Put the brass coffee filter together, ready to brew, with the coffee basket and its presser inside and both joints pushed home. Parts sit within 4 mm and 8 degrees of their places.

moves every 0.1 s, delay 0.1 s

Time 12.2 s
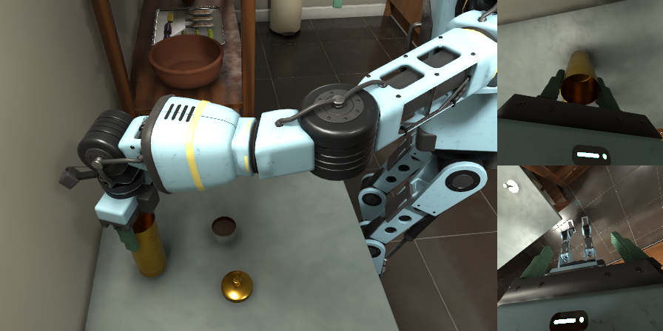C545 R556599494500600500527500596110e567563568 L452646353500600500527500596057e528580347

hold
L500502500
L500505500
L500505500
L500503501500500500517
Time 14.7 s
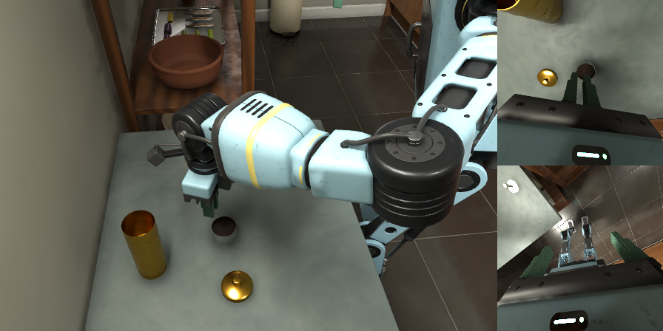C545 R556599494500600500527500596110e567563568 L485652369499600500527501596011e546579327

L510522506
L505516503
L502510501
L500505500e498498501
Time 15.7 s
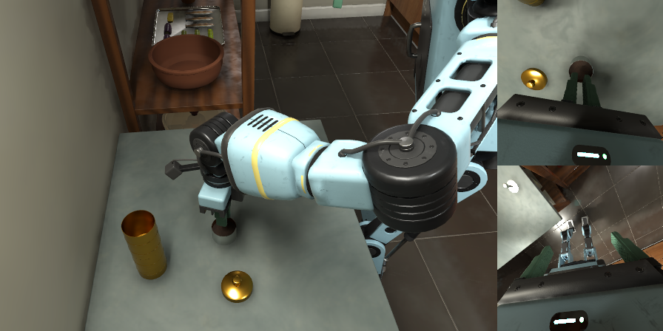C545 R556599494500600500527500596110e567563568 L488660371499600500527500596011e546580328

L499515501
L499517501
L500516501500500500514
L500510500
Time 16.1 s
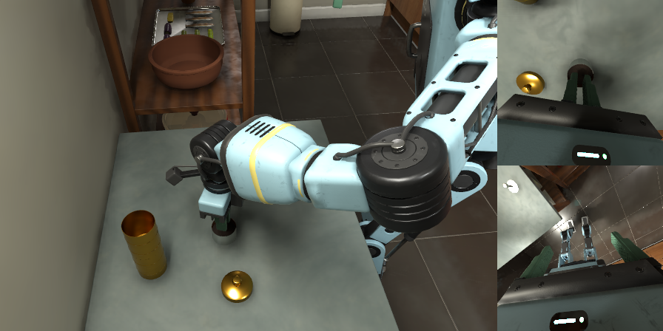C545 R556599494500600500527500596110e567563568 L487665371499600500527500596011e544582329

hold
hold
hold
hold
L500488500
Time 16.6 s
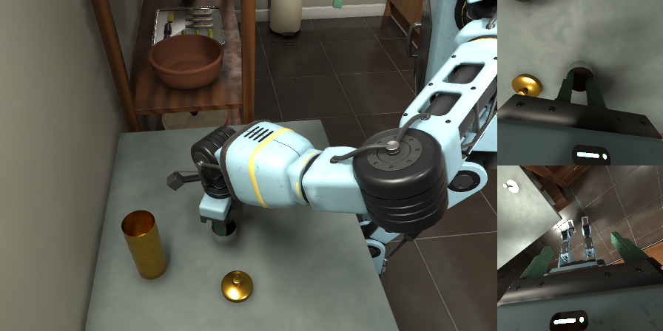C545 R556599494500600500527500596110e567563568 L487668371499600500527500596024e544583330

L500475500
L496461498
L492452496
L486450493
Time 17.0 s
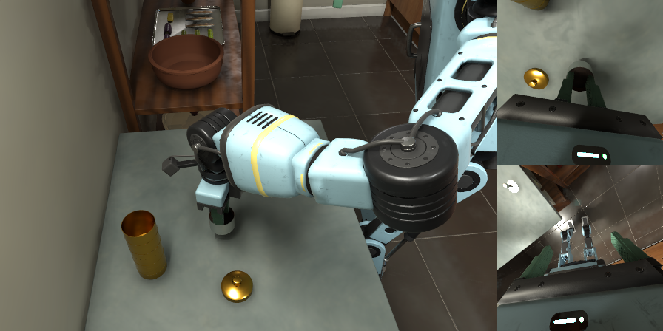C545 R556599494500600500527500596110e567563568 L486652371499600500527500596024e546579327

L479452489
L472457485e489488507
L467461483e485488512
L462466481
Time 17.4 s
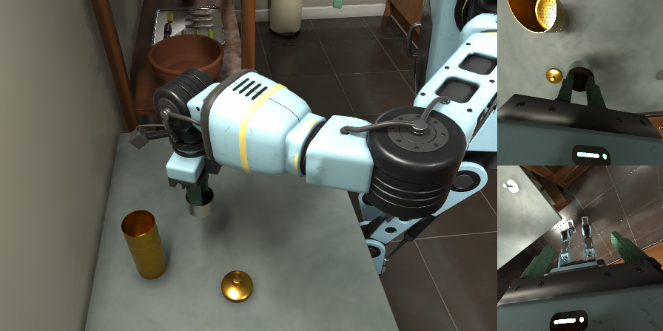C545 R556599494500600500527500596110e567563568 L474633364499600500527500596024e542574330

L459472480
L459484480
L461491481
L472499485
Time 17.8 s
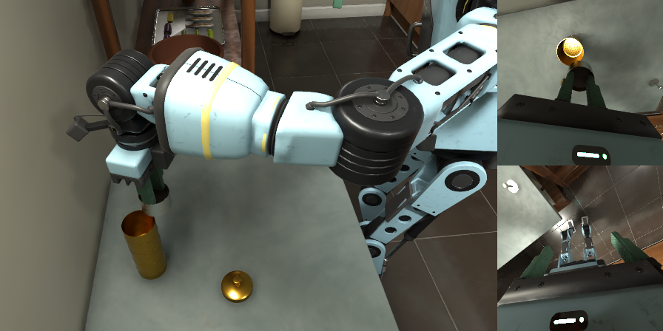C545 R556599494500600500527500596110e567563568 L456624356500600501527499596024e531571341

L485506491
L494508496
L498507499
L500505499
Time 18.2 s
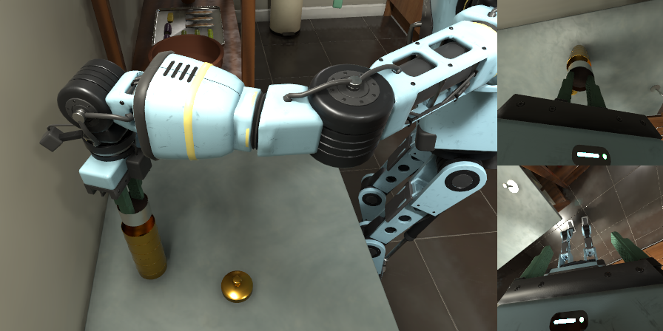C545 R556599494500600500527500596110e567563568 L452626353499600500527500596024e528572345

hold
L500501500
hold
L500500500
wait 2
L500502499
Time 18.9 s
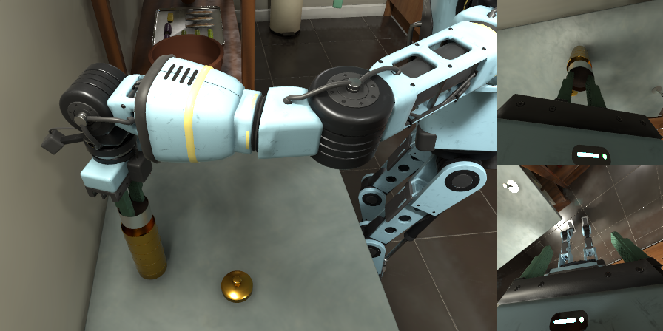C545 R556599494500600500527500596110e567563568 L452627353499600500527500596024e528573345

L500505499
L500509500
L500511500
L500513500
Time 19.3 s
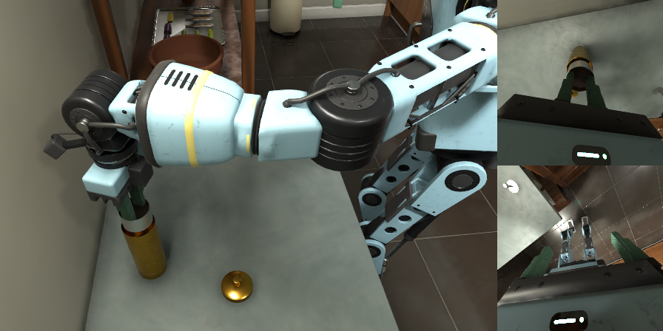C545 R556599494500600500527500596110e567563568 L452631353499600500527500596024e529574345

L500515500
L500517500
L500518500
L500517500
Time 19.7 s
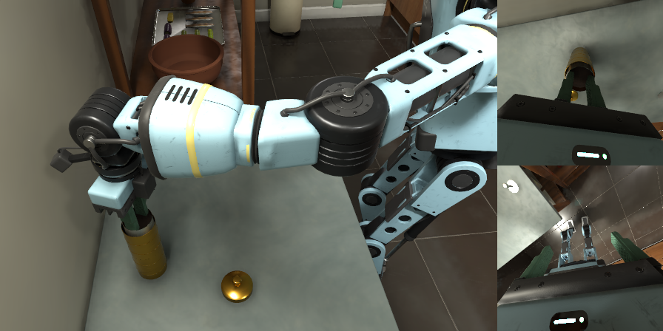C545 R556599494500600500527500596110e567563568 L452638353499600500527500596024e528577346

L500516500
L500513500
L500509500
hold
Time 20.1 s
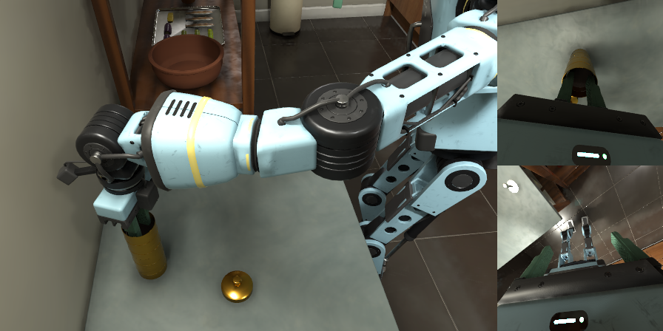C545 R556599494500600500527500596110e567563568 L452644353499600500527500596024e528579347

L500501500
L500500500500500500490
hold
hold
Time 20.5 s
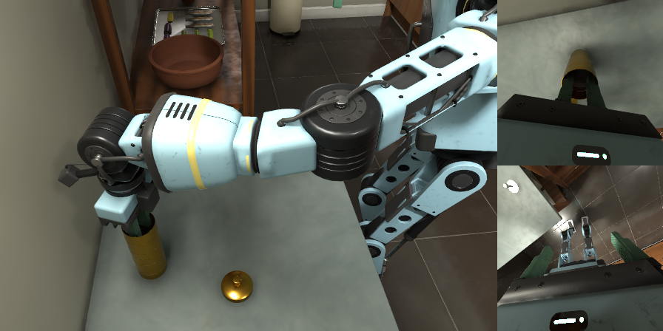C545 R556599494500600500527500596110e567563568 L452644353499600500527500596014e528580347

hold
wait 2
L500490500e499493497
L501479501500500500503e500488495
L503473507500502500500e502488493
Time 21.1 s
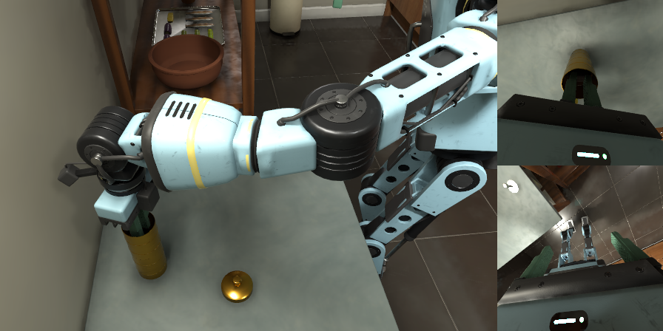C545 R556599494500600500527500596110e567563568 L452641353499600500527500596015e528577346

L507472515500504500519
L515481528500507499500
L520488540500510500500
L523498545500511500500
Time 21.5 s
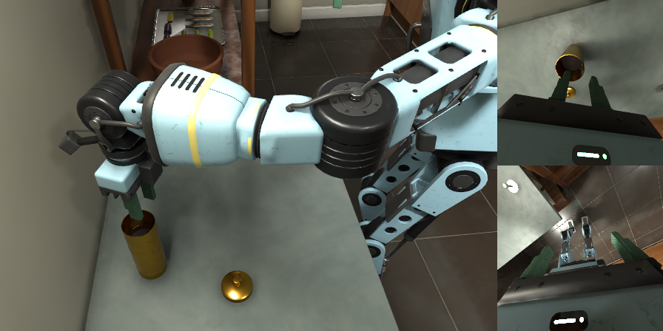C545 R556599494500600500527500596110e567563568 L456632360499600500533500594036e530574342

L523504546501511499500
L523507546501512499500e499501502
L523509546500512499500
L523510545500511500500
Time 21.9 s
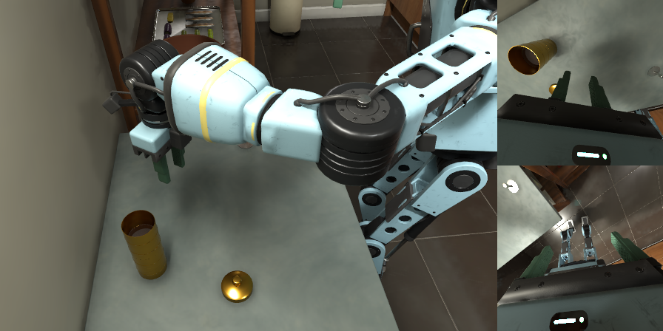C545 R556599494500600500527500596110e567563568 L467633382499600500551501586036e531575342

L523513545501511500500
L523512545501512500500
L523512545500511499500
L523513545500511499500e489506518
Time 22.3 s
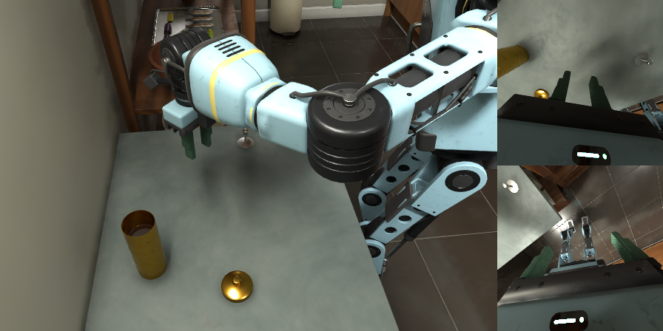C545 R556599494500600500527500596110e567563568 L477638402499600500565500576036e528579347

L522514544500511500500e488505520
L521515544500511500500
L522516544501511500500
L522517543501511500500
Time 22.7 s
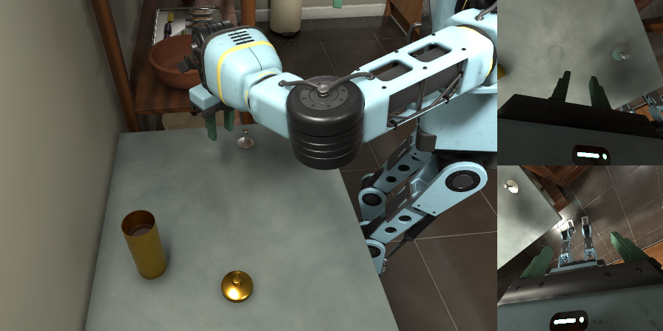C545 R556599494500600500527500596110e567563568 L487644422499600500577500564036e523583357

L522518541500511500500
L519518537500510500500
L516519532500508500500e494509525
L510517521500505500500
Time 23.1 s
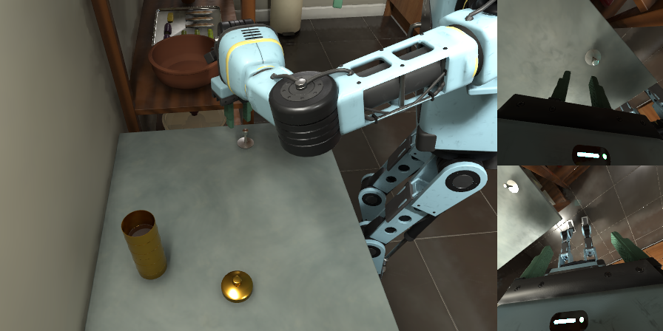C545 R556599494500600500527500596110e567563568 L496652439499600500586500551036e519588369

L504513510500503500500
L502509504
L501506501
hold
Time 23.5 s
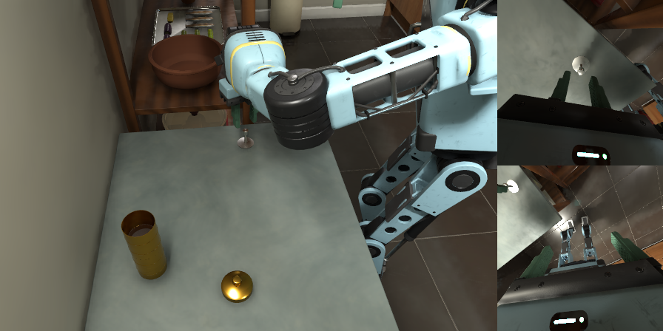C545 R556599494500600500527500596110e567563568 L498658444499600500588500547036e519590372

hold
hold
L500508501
L500516501
